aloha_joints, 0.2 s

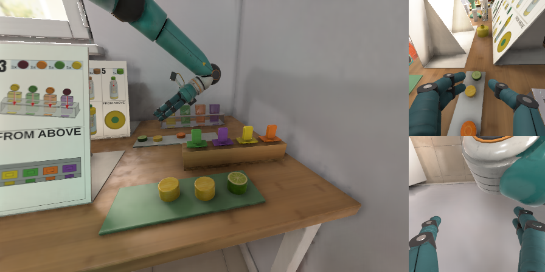R joints 161 -4 48 135 22 103 -7, 132 -310 431, 21 -9 -97, 44 90 1, 126, tips 0 -75 146, 12 74 147, -12 74 147. L joints 98 82 -107 77 -74 113 73, 325 530 89, -82 19 -54, 35 92 -20, 39, tips 0 29 145, 12 -28 146, -12 -28 146. Torso joints 409. Base. Head 52 24. Camera 157 72 212, 57 72 -41, 78 -62 0
[1.714, 1.437, -1.866, 1.345, -1.296, 1.968, 1.272, 0.31, 0.000, 0.029, 0.145, 0.012, -0.028, 0.146, -0.012, -0.028, 0.146, 2.815, -0.067, 0.841, 2.349, 0.383, 1.798, -0.116, 1.00, 0.000, -0.075, 0.146, 0.012, 0.074, 0.147, -0.012, 0.074, 0.147, 0.409, 0.000, 0.000, 0.000, 0.900, 0.418]

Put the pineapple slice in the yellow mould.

[1.704, 1.388, -1.978, 1.367, -1.219, 1.936, 1.320, 0.31, 0.000, 0.028, 0.145, 0.012, -0.028, 0.146, -0.012, -0.028, 0.146, 2.818, -0.066, 0.839, 2.346, 0.381, 1.799, -0.116, 1.00, 0.000, -0.075, 0.146, 0.012, 0.074, 0.147, -0.012, 0.074, 0.147, 0.408, 0.000, 0.000, 0.000, 0.900, 0.418]
